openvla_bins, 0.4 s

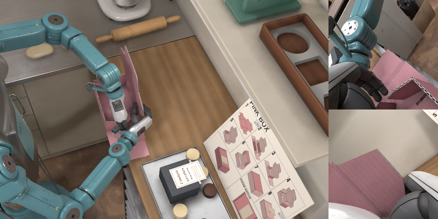R -99 -18 1623, -21 -78 58, 98 -17 13, 0, tips 16 38 124, 21 49 125, 4 50 125. L -162 40 1623, 9 33 94, -31 -89 34, 49, tips 15 -15 124, 21 -79 125, 4 -78 125. Base. Camera 2353, 6 -55 -83

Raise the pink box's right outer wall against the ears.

128 128 128 128 128 128 0 128 128 128 128 128 128 128 128 128 123 134 155 119 129 126 134 128 128 128 128 128 128 128 128 129 128 128 128
